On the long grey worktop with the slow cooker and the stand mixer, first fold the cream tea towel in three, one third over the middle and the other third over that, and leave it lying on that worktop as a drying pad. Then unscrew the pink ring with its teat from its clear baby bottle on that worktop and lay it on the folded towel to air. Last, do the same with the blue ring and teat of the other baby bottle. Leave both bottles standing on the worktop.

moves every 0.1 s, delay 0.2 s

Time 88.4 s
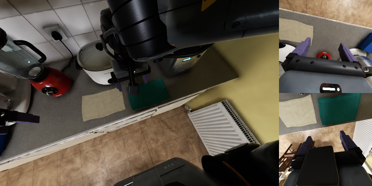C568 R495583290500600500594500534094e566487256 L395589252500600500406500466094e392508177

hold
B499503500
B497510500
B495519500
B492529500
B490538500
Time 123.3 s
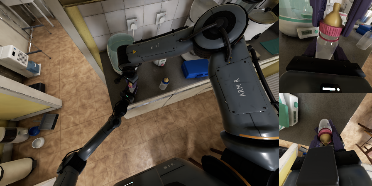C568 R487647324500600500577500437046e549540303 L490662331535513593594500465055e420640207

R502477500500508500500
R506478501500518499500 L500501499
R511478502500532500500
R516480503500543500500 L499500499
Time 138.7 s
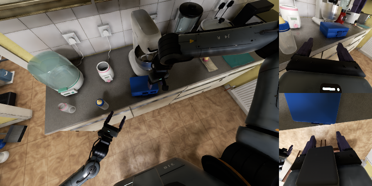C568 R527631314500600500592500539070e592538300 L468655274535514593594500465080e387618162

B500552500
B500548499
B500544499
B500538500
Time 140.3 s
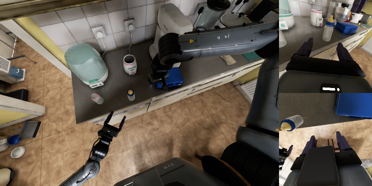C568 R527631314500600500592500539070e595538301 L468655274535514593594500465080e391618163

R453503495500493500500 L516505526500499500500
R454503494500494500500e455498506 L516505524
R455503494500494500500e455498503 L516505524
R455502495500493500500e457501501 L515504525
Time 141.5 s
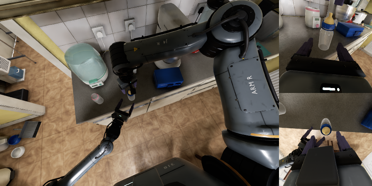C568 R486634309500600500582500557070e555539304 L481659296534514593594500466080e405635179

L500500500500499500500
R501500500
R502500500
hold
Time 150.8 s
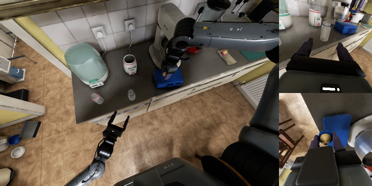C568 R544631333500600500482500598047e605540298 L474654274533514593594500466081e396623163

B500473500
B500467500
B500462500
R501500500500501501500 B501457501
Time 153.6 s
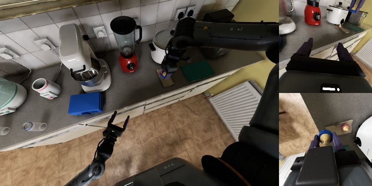C568 R544631333500600500482500598047e607540299 L474654274533514593594500466081e397623164

B500477500
B500483500
B500489500
hold
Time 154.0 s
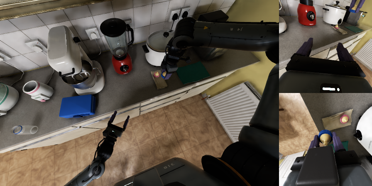C568 R544631333500600500482500598047e605540298 L474654274533514593594500466081e395623163

hold
hold
hold
hold
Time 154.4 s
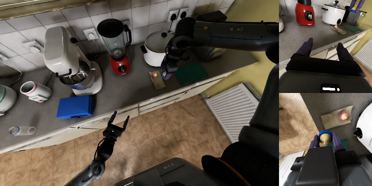C568 R544631333500600500482500598047e605540298 L474654274533514593594500466081e395623163

R499512504500519500500
R498523507500539500500
R498528508500545500500
R498527508501544500500e493516507
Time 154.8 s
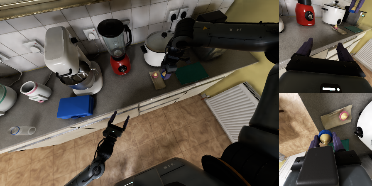C568 R544635335500600500503500600047e604544300 L474654274533514593594500466081e395623163

R498527508500545500500e494514506
R498526508500545500500
R498527508500545500500
R497528508501542500500
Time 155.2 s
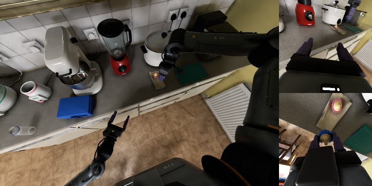C568 R543647338500600499566500575047e600551303 L474654274533514593594500466081e395623163

R499531505501529500500
R499534502500515500500
R500533501e494515504
R500528501e494512503
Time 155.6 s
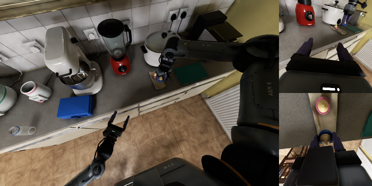C568 R542660341501600500595500532047e597561305 L474654274533514593594500466081e395623163

R500521500e496509502
R500514500
R500507500
hold
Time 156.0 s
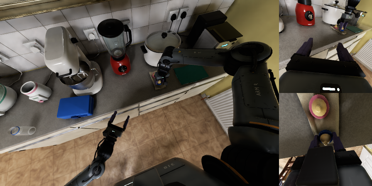C568 R542671341501600500596500529047e595565306 L474654274533514593594500466081e395623163

hold
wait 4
R499499500
hold
hold
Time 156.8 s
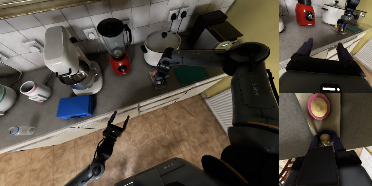C568 R542672341500600500596500530047e595565306 L474654274533514593594500466081e395623163

hold
R500501500500500500514
hold
hold
hold
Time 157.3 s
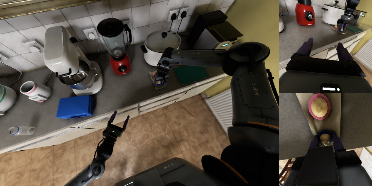C568 R542672341500600500596500530047e595565306 L474654274533514593594500466081e395623163

hold
hold
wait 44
R500493500
R500481500
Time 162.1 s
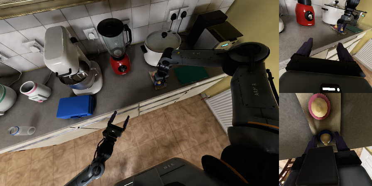C568 R542672341500600500596500530061e595565306 L474654274533514593594500466081e395623163

R501470498500500500534
R502464494
R506463485e519480492
R511464471500500500500e528480487
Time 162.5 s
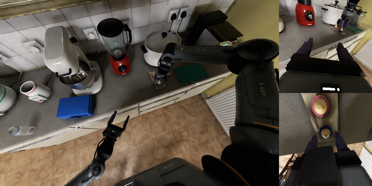C568 R542660340500600500596500529061e599560305 L474654274533514593594500466081e395623163

R514467460e531484484
R515468456e532482481
R515466456e530478479
R516467456e527479478
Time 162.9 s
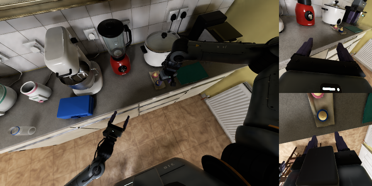C568 R548645324500600501596500529063e612552298 L474655274533514593594500466081e395623163

R513475466e520482482
R506489484
R501498496
hold
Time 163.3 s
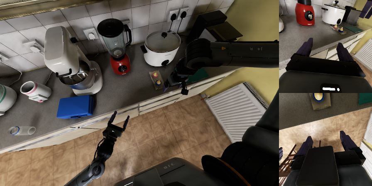C568 R553634311500600501596500529094e620545291 L474654274533514593594500466081e395623163

hold
hold
hold
hold
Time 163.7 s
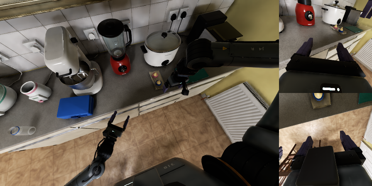C568 R553635310500600500596500529094e620545291 L474654274533514593594500466081e395623163

hold
hold
hold
hold
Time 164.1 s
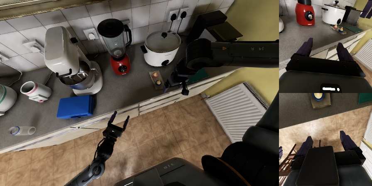C568 R553635310500600500596500529094e620545291 L474654274533514593594500466081e395623163

done
